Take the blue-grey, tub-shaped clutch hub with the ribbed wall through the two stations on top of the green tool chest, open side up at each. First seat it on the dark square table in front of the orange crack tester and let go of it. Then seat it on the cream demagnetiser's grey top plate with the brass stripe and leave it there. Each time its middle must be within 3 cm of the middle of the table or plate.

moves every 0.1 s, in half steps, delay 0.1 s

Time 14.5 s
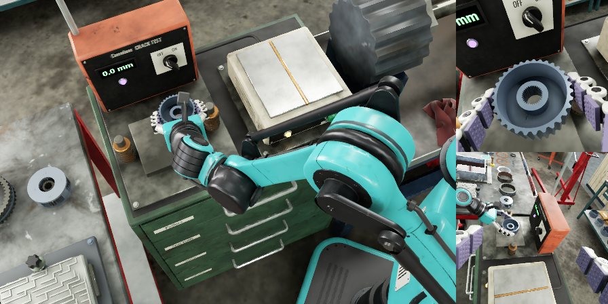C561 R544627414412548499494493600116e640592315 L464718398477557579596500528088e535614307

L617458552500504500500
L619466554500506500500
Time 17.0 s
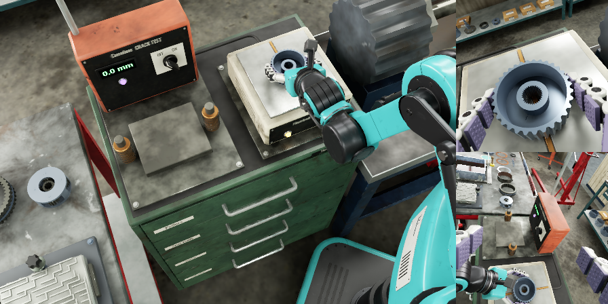C561 R544627414412548499494493600116e640592315 L530721430482557580598500522088e565609327

hold
L502494496
hold
L502494496500500500528
L502496496
hold
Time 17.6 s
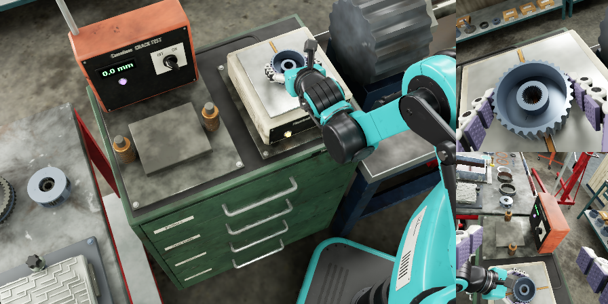C561 R544627414412548499494493600116e640592315 L530721430482557580598500522088e565609327

hold
hold
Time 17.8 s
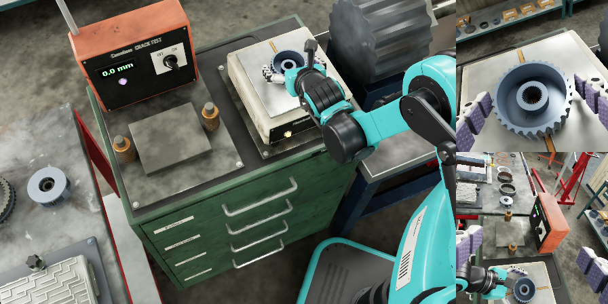C561 R544627414412548499494493600116e640592315 L531721430482557580598500522116e565609327

L503490490
L506478477
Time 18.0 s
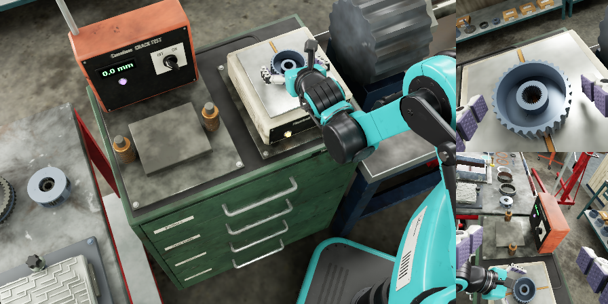C561 R544627414412548499494493600116e640592315 L531721430482557580598500522116e565609327

L510456457
L514436439
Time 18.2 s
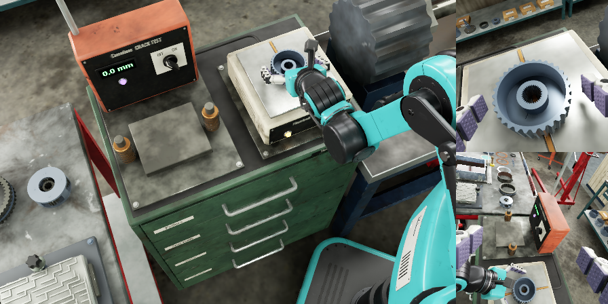C561 R544627414412548499494493600116e640592315 L531720429482557580598500522116e565608326

L517418427
L518408423
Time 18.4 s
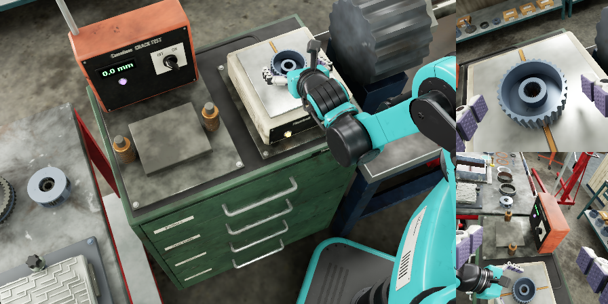C561 R544627414412548499494493600116e640592315 L532715424482557580598500522116e568601318

L518404425
L515404429
